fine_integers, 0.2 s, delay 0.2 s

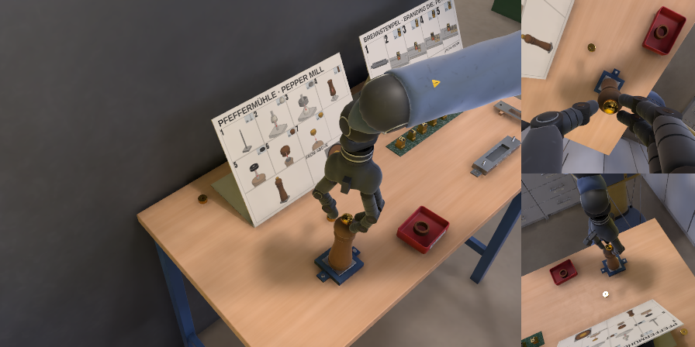R 644 -216 187, -1 1 -100, -91 -41 0, 31, tips 0 -27 176, 15 26 178, -15 26 178. Base. Camera 237 337 1034, 53 -43 -73, -63 -77 -1
64420,-21563,18713,-26389,17001,168,3091,0,-2735,17618,1517,2624,17804,-1517,2589,17811,0,0,0

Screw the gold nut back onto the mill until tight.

64277,-21463,18716,-30901,5296,20,3129,0,-2803,17629,1517,2589,17819,-1517,2624,17820,-4,-5,-4
